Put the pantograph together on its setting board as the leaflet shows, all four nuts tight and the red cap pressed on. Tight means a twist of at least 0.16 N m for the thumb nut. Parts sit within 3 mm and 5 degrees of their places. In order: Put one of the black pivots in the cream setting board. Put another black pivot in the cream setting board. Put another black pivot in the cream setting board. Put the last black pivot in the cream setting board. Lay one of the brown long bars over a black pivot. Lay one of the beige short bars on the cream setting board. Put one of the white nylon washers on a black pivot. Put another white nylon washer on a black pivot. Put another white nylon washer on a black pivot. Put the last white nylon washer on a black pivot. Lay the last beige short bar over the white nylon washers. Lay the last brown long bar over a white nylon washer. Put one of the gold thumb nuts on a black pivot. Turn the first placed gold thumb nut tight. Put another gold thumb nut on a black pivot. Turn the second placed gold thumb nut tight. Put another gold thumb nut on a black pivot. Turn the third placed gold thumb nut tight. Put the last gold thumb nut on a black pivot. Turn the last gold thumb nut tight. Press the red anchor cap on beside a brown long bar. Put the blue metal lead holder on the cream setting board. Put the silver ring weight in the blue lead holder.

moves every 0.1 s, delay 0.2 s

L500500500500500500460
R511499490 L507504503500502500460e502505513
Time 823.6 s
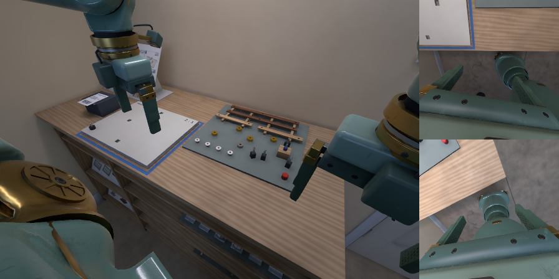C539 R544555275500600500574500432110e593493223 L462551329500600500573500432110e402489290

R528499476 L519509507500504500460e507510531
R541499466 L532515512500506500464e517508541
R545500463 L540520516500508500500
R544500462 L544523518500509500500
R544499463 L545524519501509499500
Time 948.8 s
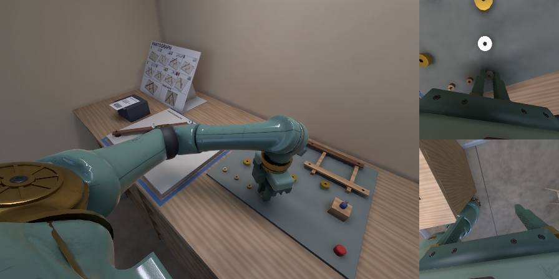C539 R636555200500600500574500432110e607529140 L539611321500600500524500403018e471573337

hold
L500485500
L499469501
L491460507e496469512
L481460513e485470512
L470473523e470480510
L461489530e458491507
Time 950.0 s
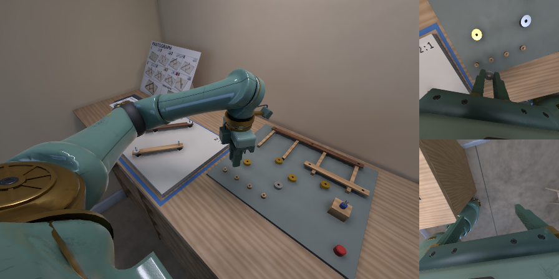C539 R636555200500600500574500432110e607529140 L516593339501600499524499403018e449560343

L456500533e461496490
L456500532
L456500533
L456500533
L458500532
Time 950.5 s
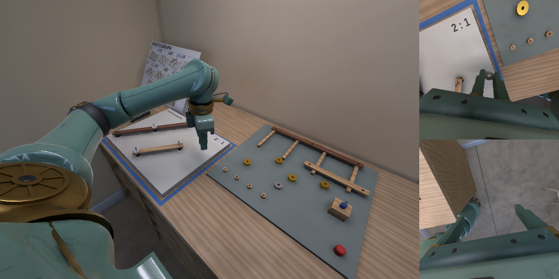C539 R636555200500600500574500432110e607529140 L492593357501600499524499403018e427558338

L465502526
L474504519
L486503510
hold
hold
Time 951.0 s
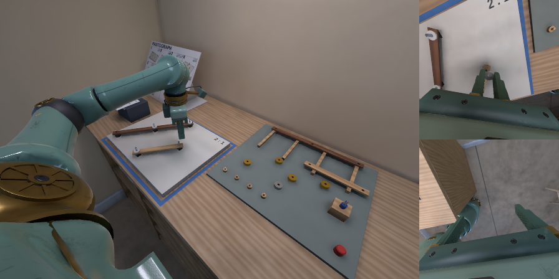C539 R636555200500600500574500432110e607529140 L474594370500600499524499403018e414553333

hold
L495507498
L491513497
L493514497501501500500
L497511499
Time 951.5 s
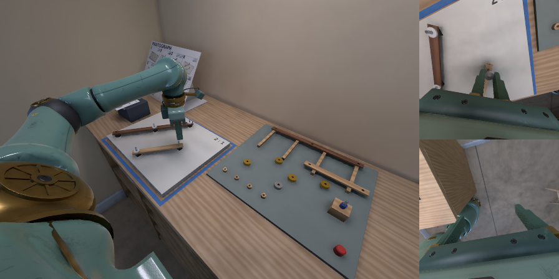C539 R636555200500600500574500432110e607529140 L472597370500600500524500403018e413553332

L499506500500500500500
L500502500
hold
hold
hold
hold
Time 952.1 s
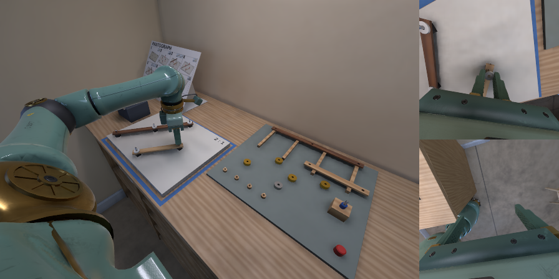C539 R636555200500600500574500432110e607529140 L471601370500600500523500403018e411552331

L500501500
L500502500
L499504500
L499505500
L500505500
L500504500
L500504500
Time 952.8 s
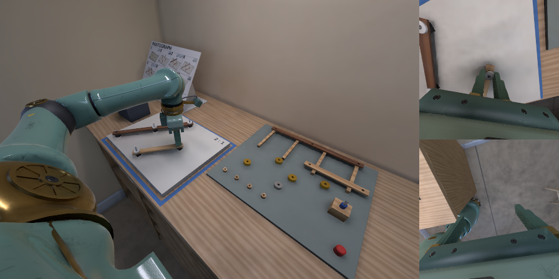C539 R636555200500600500574500432110e607529140 L471603370500600500523500403018e411553331

L500504500
L499499500
L499497500
hold
hold
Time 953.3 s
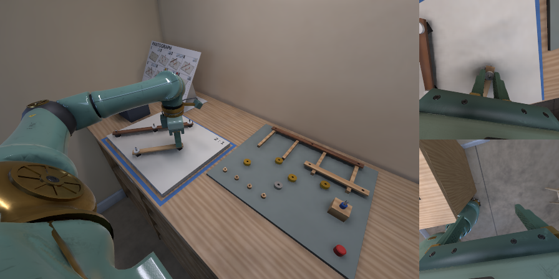C539 R636555200500600500574500432110e607529140 L471604370500600500523500403018e411553330

hold
L500500500
L500500500500500500514
hold
hold
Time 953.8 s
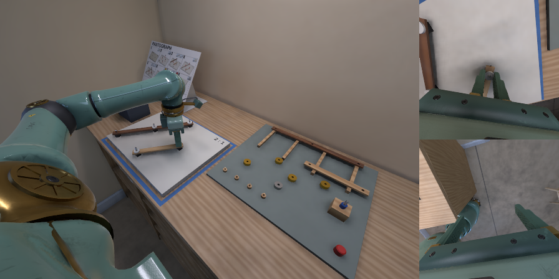C539 R636555200500600500574500432110e607529140 L471604370500600500523500403019e411553331

hold
L500485499
L501473500500501500500
L505472507500504500500
L511479515500508500503
